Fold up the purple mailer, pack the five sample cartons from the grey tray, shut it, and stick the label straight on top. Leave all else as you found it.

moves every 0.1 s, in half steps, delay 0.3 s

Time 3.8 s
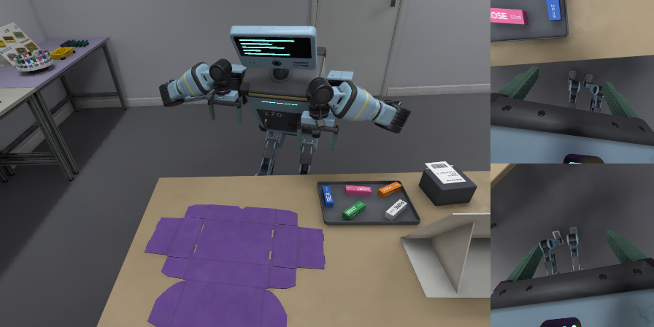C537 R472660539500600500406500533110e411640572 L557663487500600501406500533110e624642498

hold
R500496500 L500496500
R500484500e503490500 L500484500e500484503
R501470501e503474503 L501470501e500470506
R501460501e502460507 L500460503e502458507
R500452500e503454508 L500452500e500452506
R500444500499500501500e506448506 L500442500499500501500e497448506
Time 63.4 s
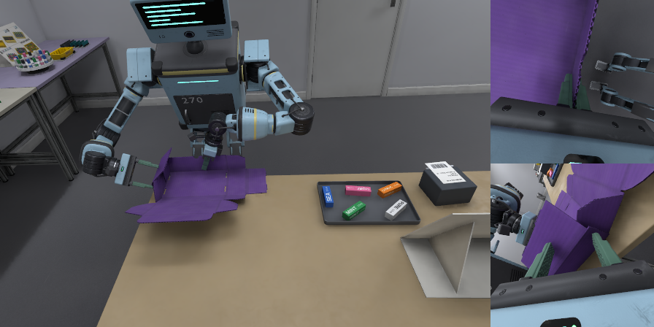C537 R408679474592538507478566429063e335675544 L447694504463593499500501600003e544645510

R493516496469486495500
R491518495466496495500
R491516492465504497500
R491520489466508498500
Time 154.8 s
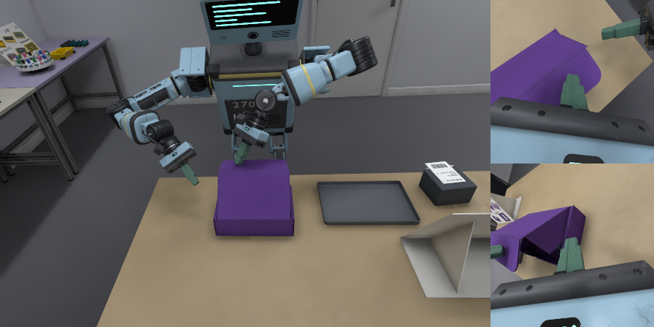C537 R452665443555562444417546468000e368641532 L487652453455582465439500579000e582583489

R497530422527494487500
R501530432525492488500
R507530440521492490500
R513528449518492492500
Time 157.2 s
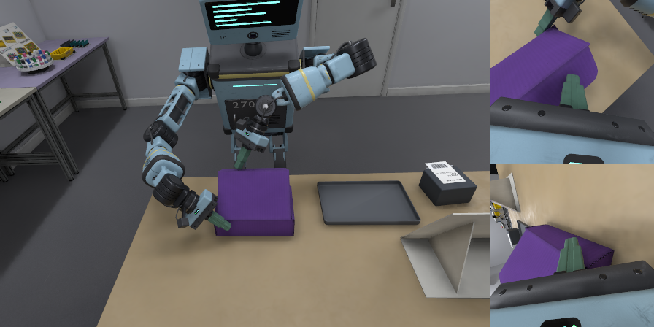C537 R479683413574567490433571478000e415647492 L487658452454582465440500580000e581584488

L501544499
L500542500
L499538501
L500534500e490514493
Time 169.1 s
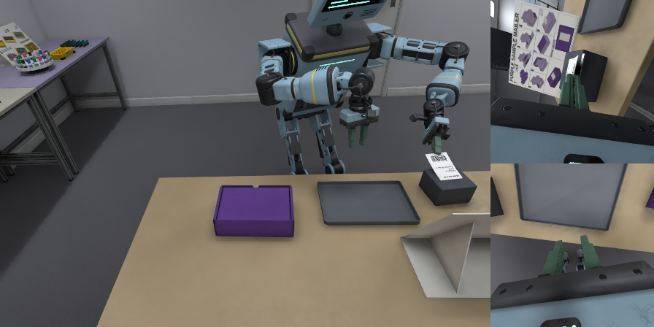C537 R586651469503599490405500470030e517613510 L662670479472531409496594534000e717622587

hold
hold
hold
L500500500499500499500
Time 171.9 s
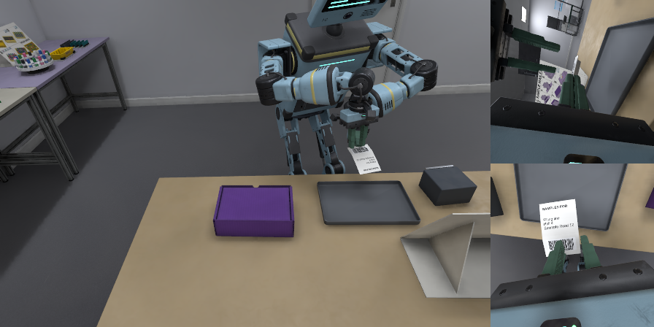C537 R586651469503599490404500470030e517613510 L592659478483513402497599514000e671627551

B507478487
B508474485
B510471483
B511468481
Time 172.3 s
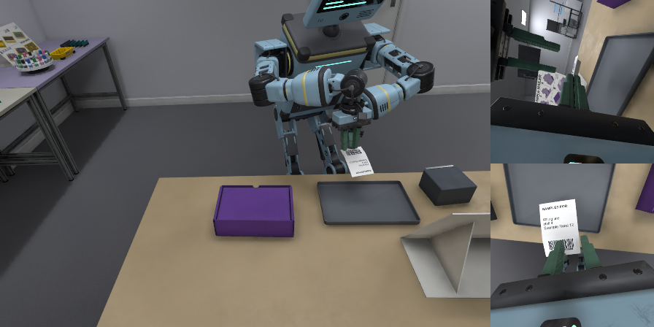C537 R577651465503599490404500473030e510613508 L584659474481513403498599514000e664627546

B511466480
B511465479
B512464478
B512463478
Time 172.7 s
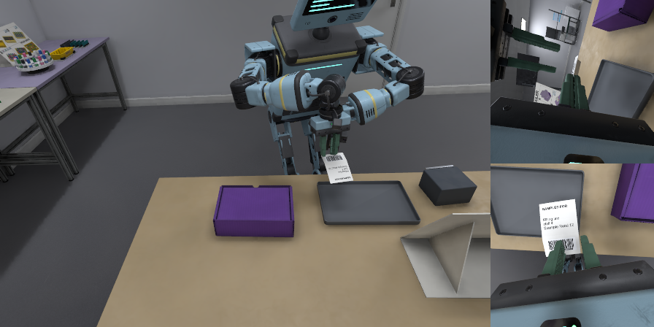C537 R558651458502599490403500478030e493613504 L565659466476513404498599514000e649627534

B512463478
B512464479
B511466480
B510468481
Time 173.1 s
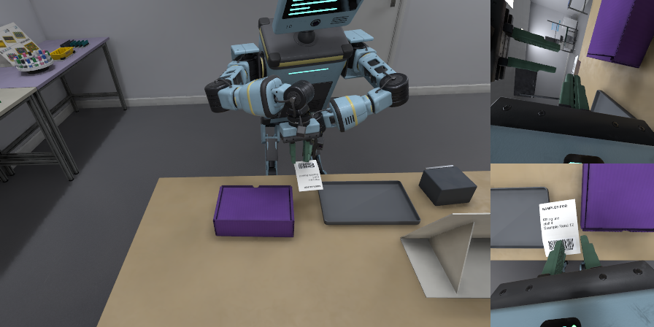C537 R533651450502599489401500484030e471613501 L540659458470513406499599514000e629627520

B510470482
B509473484
B508477486
B507481488
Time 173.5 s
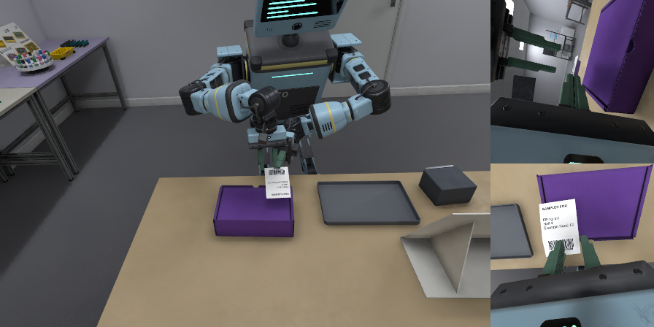C537 R508651444501599489400500491030e450613499 L516659452464513408500599514000e608627508

B505484490
B503489493
B502494496
hold
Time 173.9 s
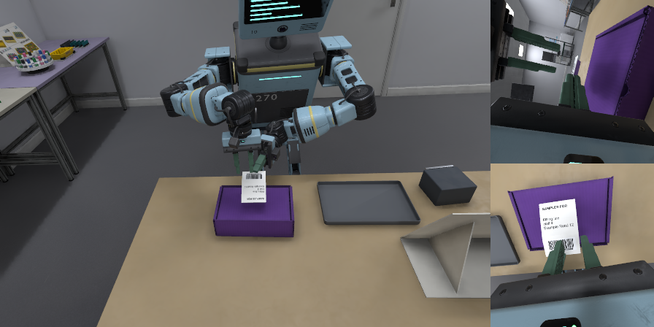C537 R491651441501599489400500495030e435613498 L499659448460513409501599514000e594627500

hold
hold
hold
hold
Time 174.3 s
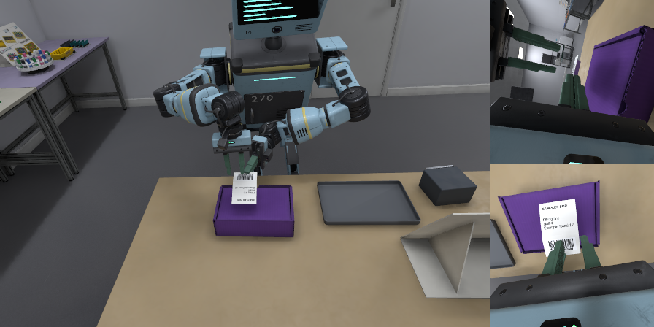C537 R485651440500599489400500496030e430613498 L494659447458513410501599514000e589627498

hold
hold
R490506461500508500500 L503520500492500500500
R483516425500514500500 L504538501484500502500
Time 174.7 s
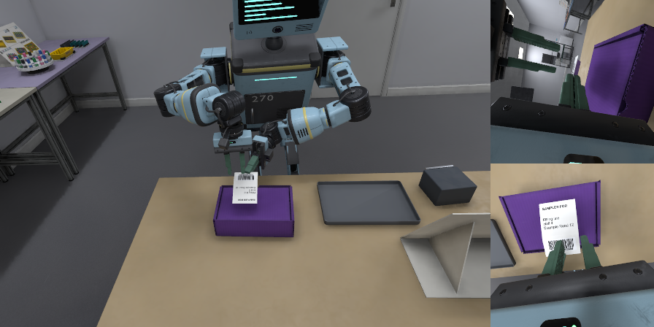C537 R486651440500599489400500496030e430613498 L494659447458513410501599514000e590627498

R498536432500512500500 L504548501483500503500
R520550456500506500500 L503542503484500502500
R539556476 L502526504489500500500
R551550490
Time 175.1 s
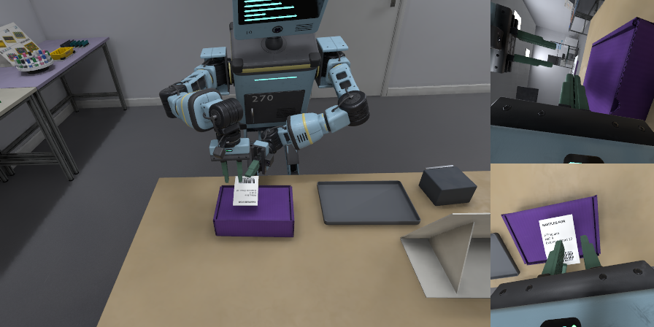C537 R484654430500599490400500503030e435614496 L495664447458506409500600506000e589631498

R535530498
hold
hold
hold
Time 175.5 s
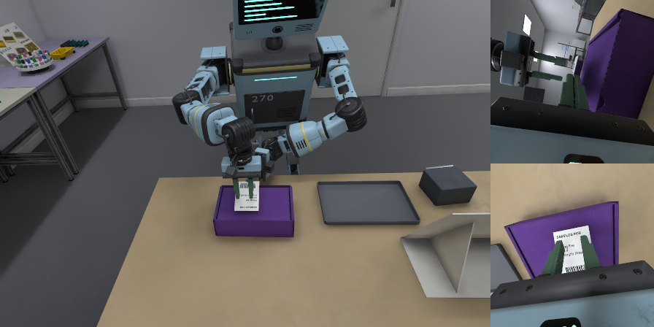C537 R493665426499600490400500504030e446619493 L495669448458500409500600500000e588638499

R496512493500502500500 L499514499507500498500e496496499
R491526486 L499528499514498500500e494500500
R493540490 L500528500520498499500
R497544497 L500522500525500499500
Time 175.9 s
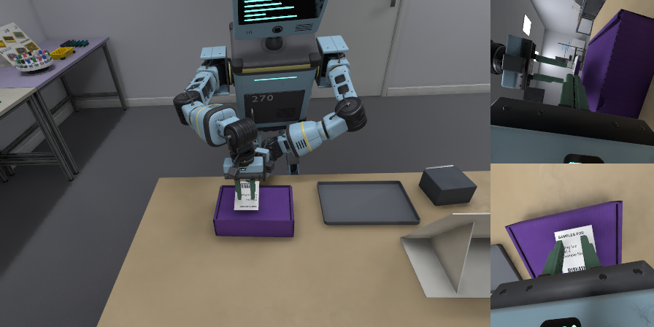C537 R493665426499599490400500504030e447619493 L495669448458501409500600501000e588637499

R500540500 L501514501527500498500
R500530500e497506500 L501506501524500498500
R500524500e499504501 L499504501514500500500
R500518500 L497502500506500500500
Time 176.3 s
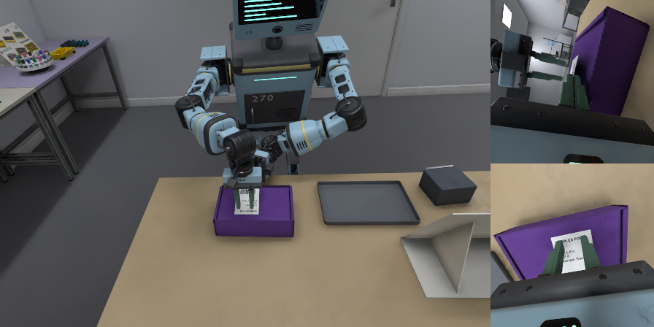C537 R492674424499599490400500505030e447623493 L495675448459516410501599517000e588637499

R500510500
R500510500 L500500500
hold
hold
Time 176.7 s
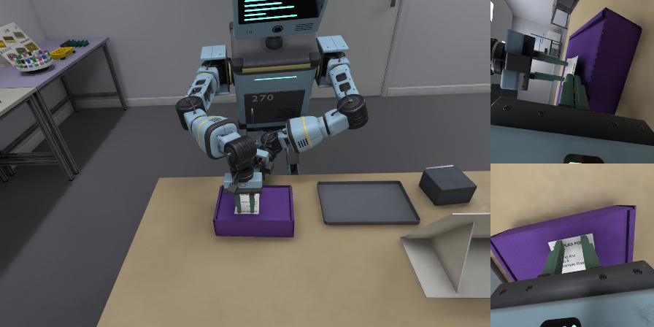C537 R492678424499599489400500505030e447625493 L495675448459524412501597526000e589635499

L500496500500500500514
L501492499500500500510
L501492499
hold
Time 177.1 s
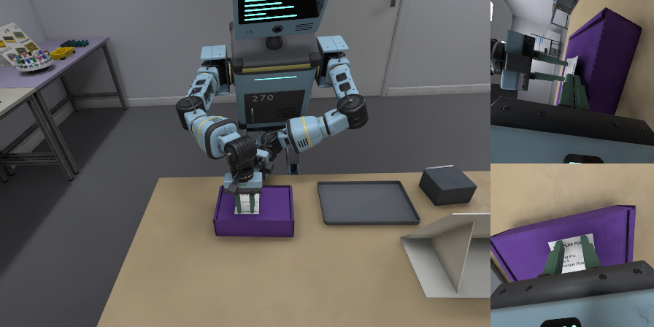C537 R492678424499599490400500505030e448625493 L495675448459524412501597526001e589635499

hold
L500500503
L501500523
L501500545e501496499
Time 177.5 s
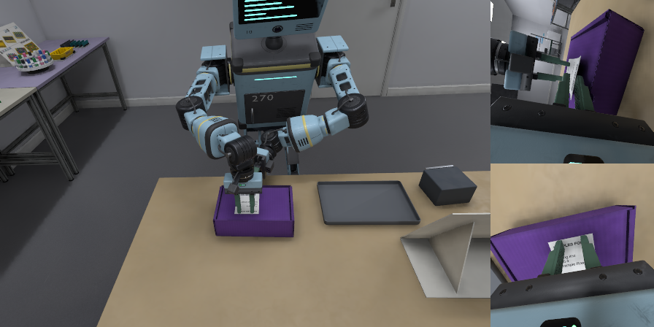C537 R492678424499599489400500505030e448625493 L495674448459524412501597526010e589634499

L503502561
L502510565
L501536545
L500554517e493534507
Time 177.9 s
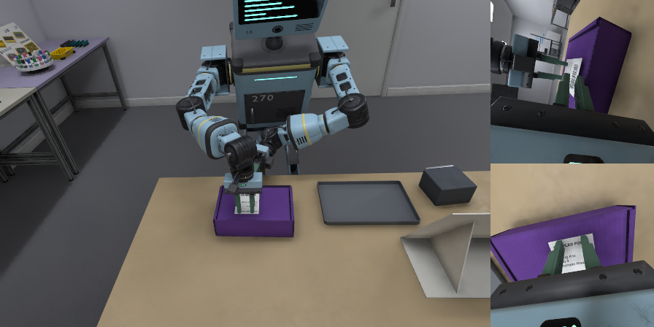C537 R492678424499599489400500505030e448625493 L495674455459524412501597526010e589634499

L500544489e496520504
L498520470e499504501
L498506470e500498500
L498502479e501496499
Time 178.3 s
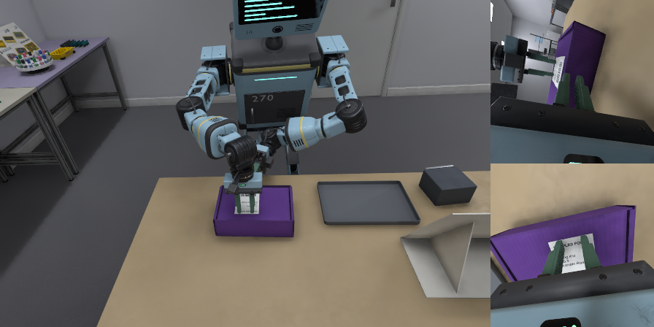C537 R492678424499599489400500505030e448625493 L496682463459524412501597526010e588640500

L500500489
hold
hold
R500510508
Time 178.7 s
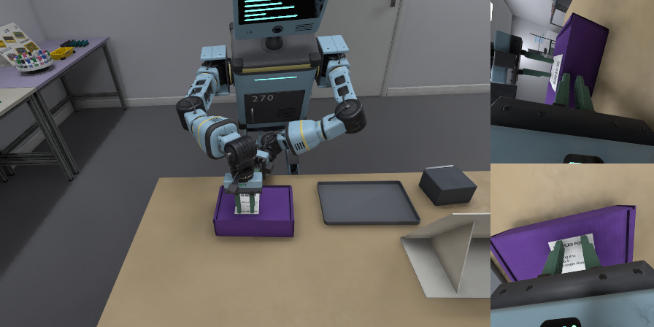C537 R492678424499599489400500505030e448625493 L495683458459524412501597526010e588640500

R501510523
R502512535
R502514538
R502514541
R504516542
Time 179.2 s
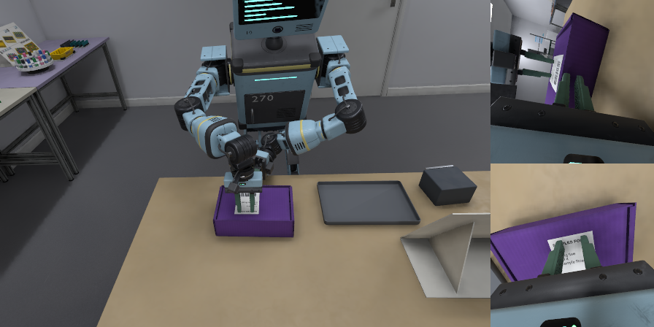C537 R492678426499599489400500505030e445625494 L495683458459524412501597526010e588640500

R502516541
R501514542
R503514544
R504514542
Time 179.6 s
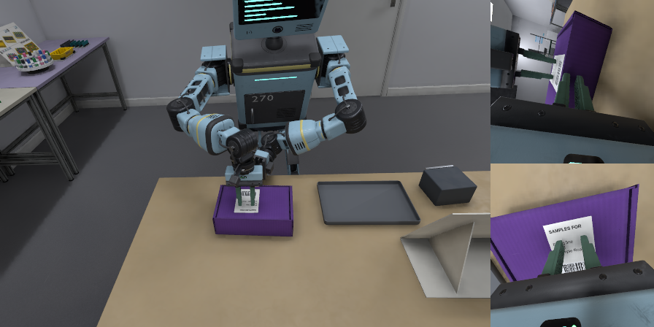C537 R492678434499599487400499505030e438626495 L495683458459524412501597526010e588640500

R502516541
R502518541
R502518535
hold
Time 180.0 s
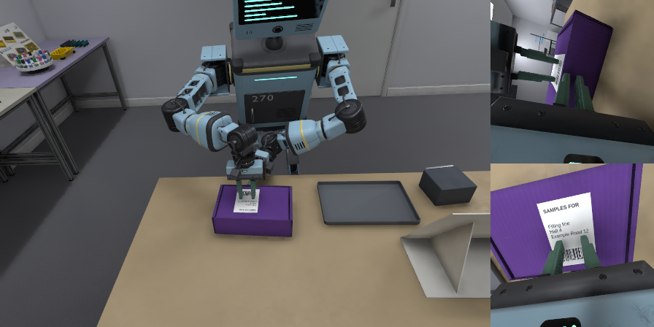C537 R493678441499599488400500505030e433627497 L495683458459524412501597526010e588640500

R500518511
hold
hold
R500486506 L510490512504502501540
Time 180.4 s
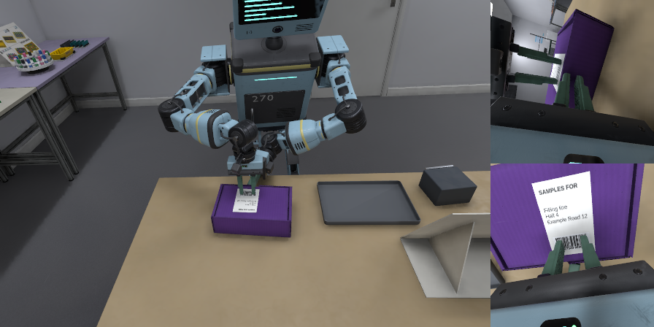C537 R493678447499599487400500505030e430628498 L495683458459524412501597526010e588640500

R496454507504502498505 L525476526509506503540
R477426503501502499500 L547462520514510502540
R456422508504500498521e466460512 L567454508520514505527e595440505
R445422508e461458518 L574452501523516505500e606428513
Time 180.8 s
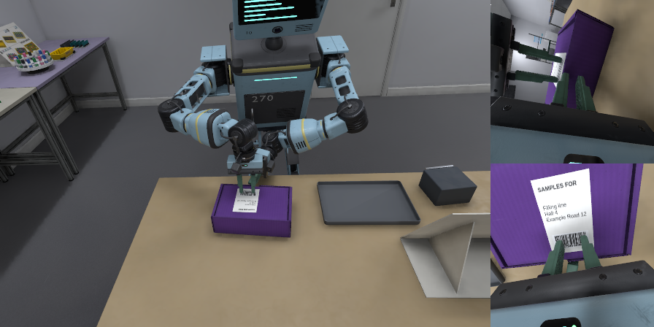C537 R493676447499599489400500505030e430628498 L497682460458526413501596528021e590639500

R446430510503502500500 L574452501524516504500e607430524
R466458507 L574450501524516504500e607430535
R490486502 L571452501523514505500e593432541
L544470500514508505500e553454528
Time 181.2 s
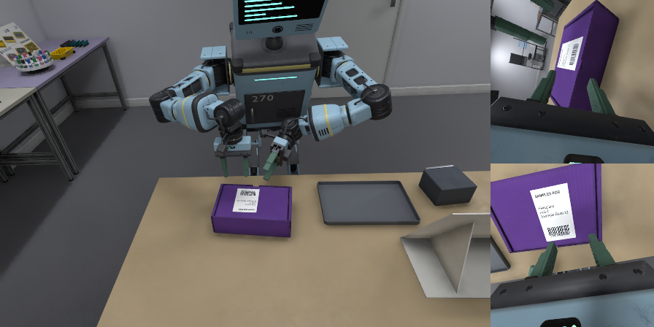C537 R483659449500600491400500506056e424620501 L511671462449536422501591542055e609628501

Le516486509
hold
hold
R500500500
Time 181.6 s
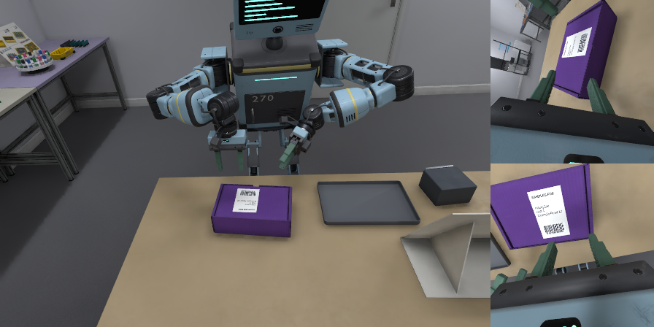C537 R481655450500600491400500506056e422617502 L523663462441544432502585553055e627614508

L501500501
hold
R501500499
hold
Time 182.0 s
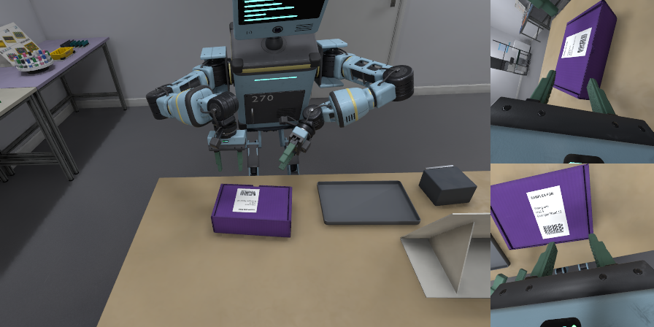C537 R480655450500600492400500506056e422617502 L523663462441544432502585553055e627614508

hold
hold
hold
hold
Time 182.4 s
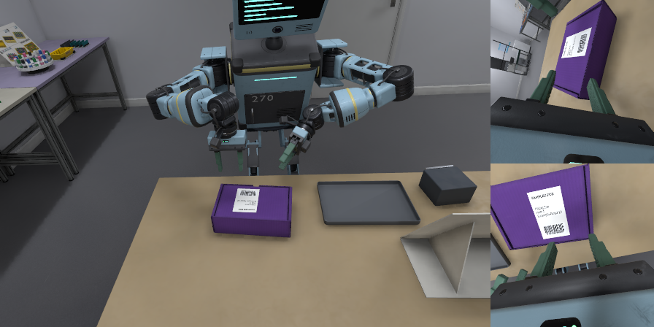C537 R481655449500600492400500506056e422617502 L523663462441544432502585553055e627614508

hold
hold
hold
hold
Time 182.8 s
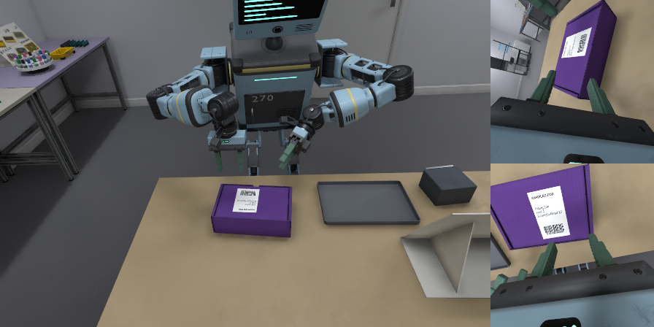C537 R481655449500600492400500506056e422617502 L523663462441544432502585553055e627614508

hold
hold
